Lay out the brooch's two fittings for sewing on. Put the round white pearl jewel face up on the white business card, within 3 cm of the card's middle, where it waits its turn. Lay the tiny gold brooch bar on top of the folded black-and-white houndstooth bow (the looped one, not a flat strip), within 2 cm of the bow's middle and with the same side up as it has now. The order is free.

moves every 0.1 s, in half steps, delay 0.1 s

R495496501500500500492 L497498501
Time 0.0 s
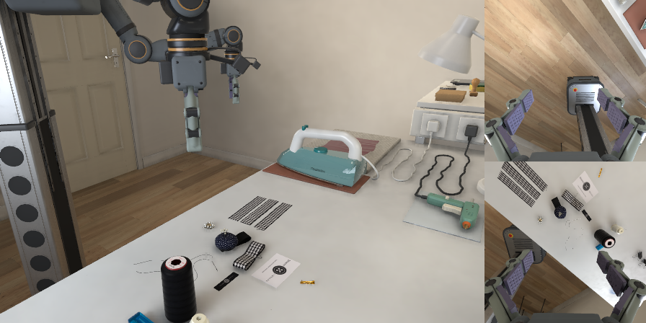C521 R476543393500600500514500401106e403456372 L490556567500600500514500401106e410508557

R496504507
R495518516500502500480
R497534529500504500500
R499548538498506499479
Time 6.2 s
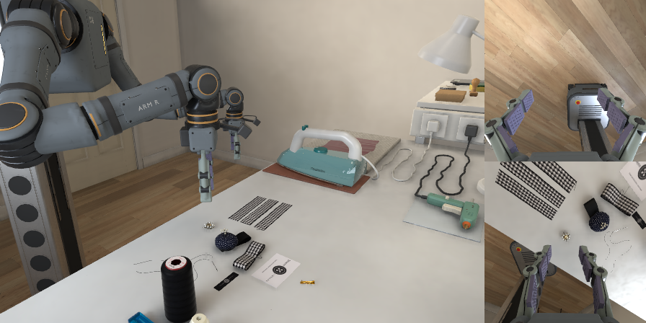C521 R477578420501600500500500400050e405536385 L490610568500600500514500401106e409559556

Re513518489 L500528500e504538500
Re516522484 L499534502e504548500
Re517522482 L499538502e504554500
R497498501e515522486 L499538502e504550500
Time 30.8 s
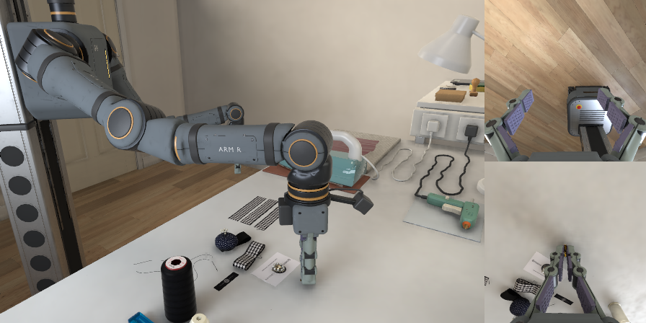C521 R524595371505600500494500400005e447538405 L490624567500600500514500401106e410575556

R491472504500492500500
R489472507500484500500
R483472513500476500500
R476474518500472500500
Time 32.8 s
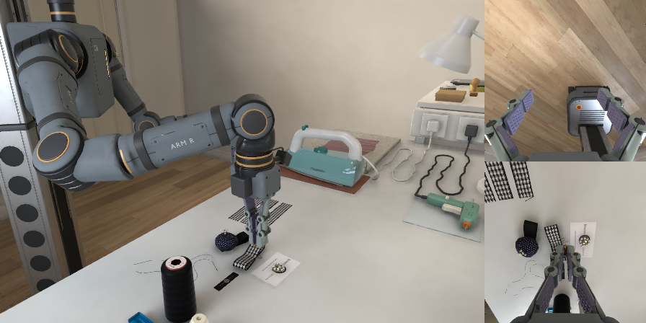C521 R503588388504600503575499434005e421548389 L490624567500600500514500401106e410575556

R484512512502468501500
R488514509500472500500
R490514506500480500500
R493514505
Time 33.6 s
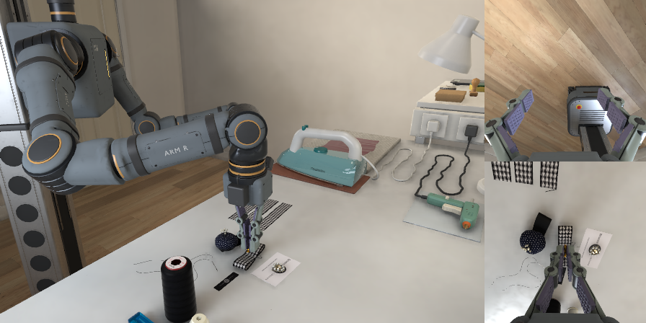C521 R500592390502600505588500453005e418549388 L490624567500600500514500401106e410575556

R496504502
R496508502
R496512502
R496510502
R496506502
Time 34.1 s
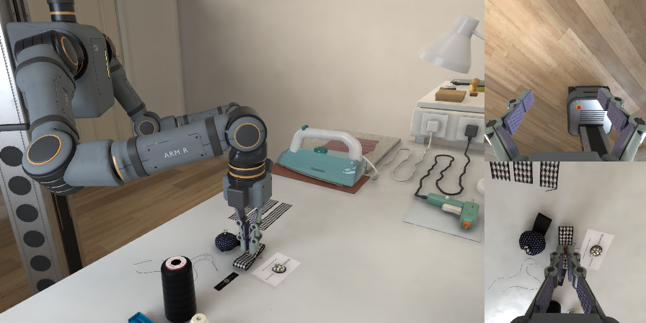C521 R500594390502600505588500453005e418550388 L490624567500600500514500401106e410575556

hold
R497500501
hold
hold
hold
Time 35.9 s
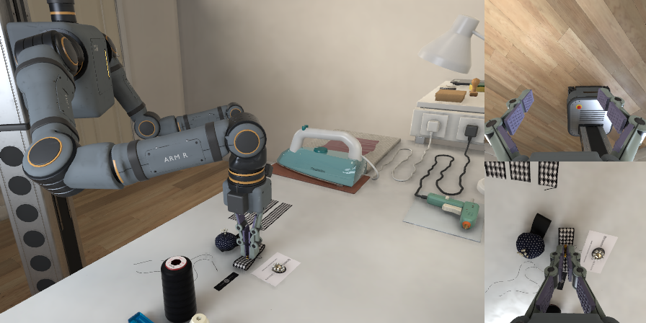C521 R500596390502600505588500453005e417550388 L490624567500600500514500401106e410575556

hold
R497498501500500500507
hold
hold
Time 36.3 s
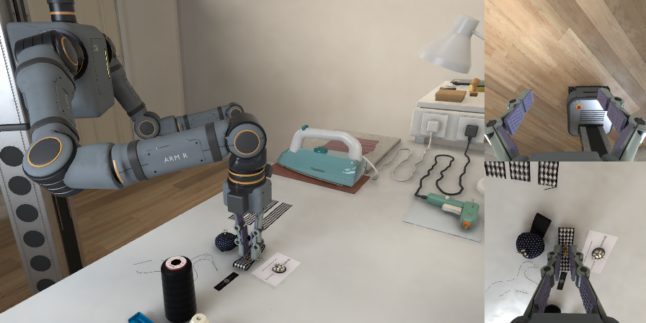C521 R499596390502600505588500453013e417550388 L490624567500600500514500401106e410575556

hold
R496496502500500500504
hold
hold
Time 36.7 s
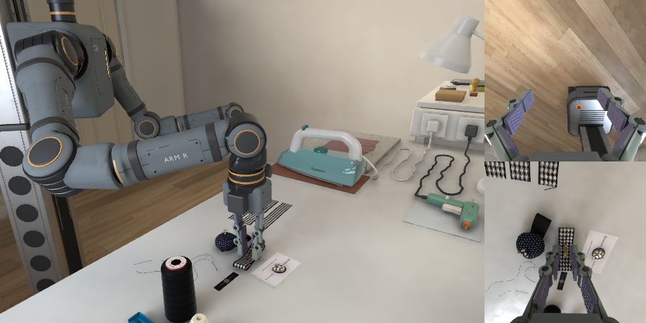C521 R499596390502600505588500453017e417550388 L490624567500600500514500401106e410575556

hold
R497492501
R498484499
R498474499
R497464501498500499508
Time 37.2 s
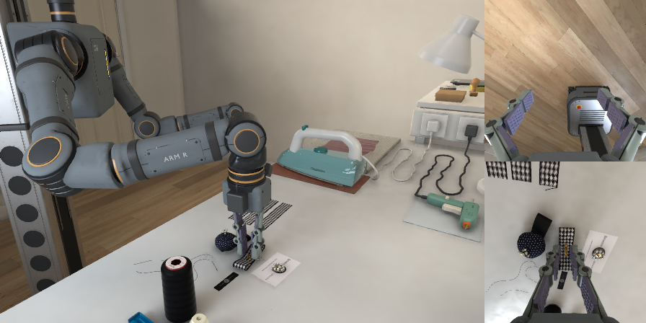C521 R499595390502600505588500453017e417550388 L490624567500600500514500401106e410575556

R497456501
R496450502500500500528
R493444505
R487442506500500500533
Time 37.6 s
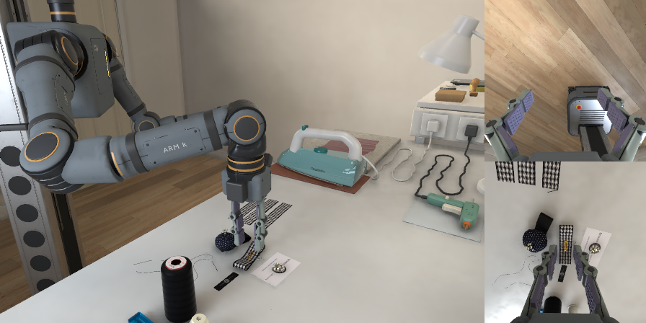C521 R499589390502600504588500453037e418548387 L490624567500600500514500401106e410575556

R481440510
R477440512500500500536
R474444513
R473450515500500500524
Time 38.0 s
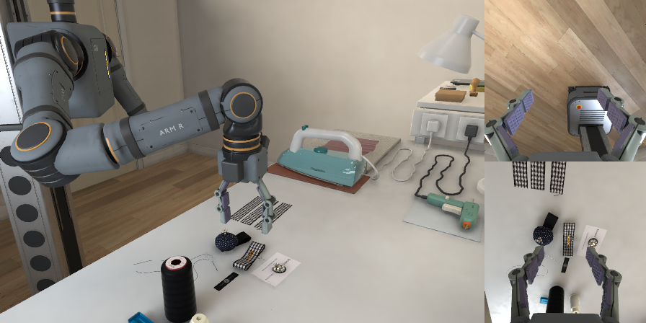C521 R497580391503600504588500453082e417543383 L490624567500600500514500401106e410575556

R473456515
R473462515
R477470512502500501500
R481476510
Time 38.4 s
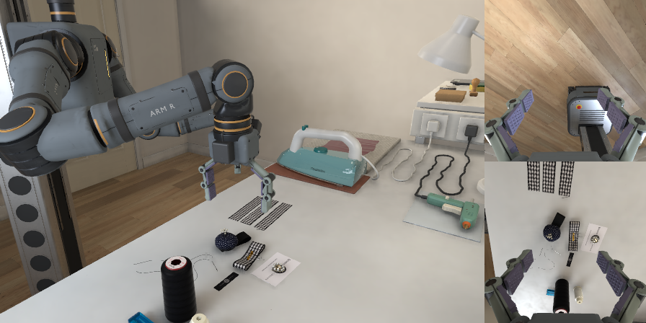C521 R494573394503600504588499453106e414536379 L490624567500600500514500401106e410575556

R486486508
hold
hold
hold
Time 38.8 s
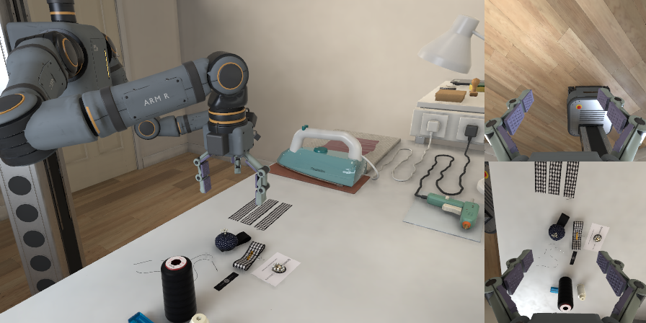C521 R492571395502600504588500453106e412531376 L490624567500600500514500401106e410575556

hold
hold
R497496501
R497496498
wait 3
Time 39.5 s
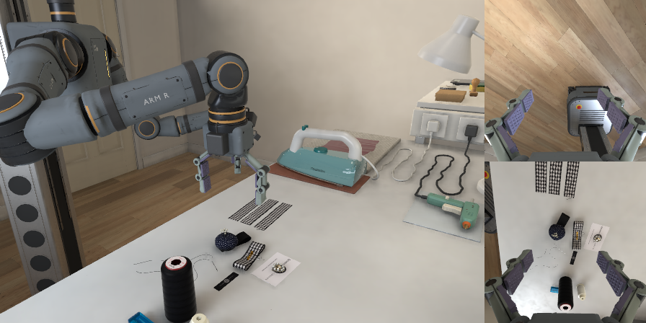C521 R492571395502600505588500453106e412531376 L490624567500600500514500401106e410575556

hold
hold
hold
hold
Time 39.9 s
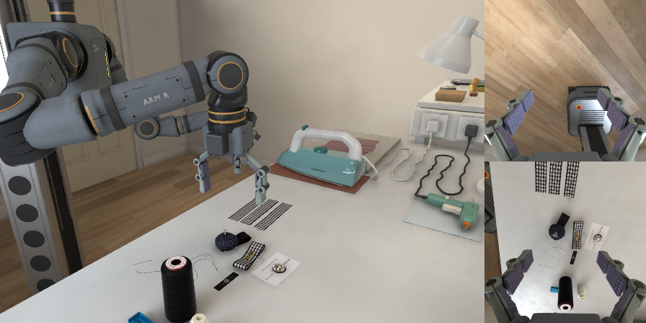C521 R492571395502600505588500453106e412531376 L490624567500600500514500401106e410575556

hold
hold
hold
hold
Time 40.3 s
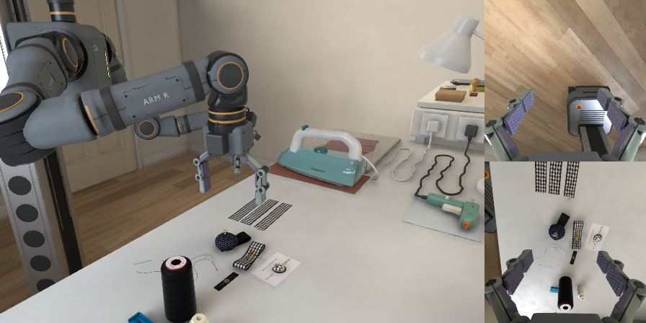C521 R492571395502600505588500453106e412531376 L490624567500600500514500401106e410575556

hold
hold
hold
hold
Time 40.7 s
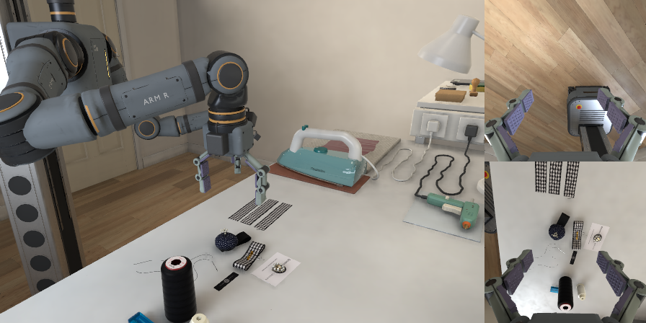C521 R492571395502600505588500453106e412531376 L490624567500600500514500401106e410575556

hold
hold
hold
hold
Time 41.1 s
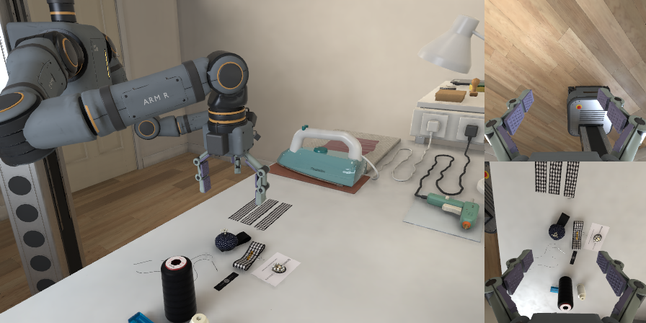C521 R492571395502600505588500453106e412531376 L490624567500600500514500401106e410575556

done
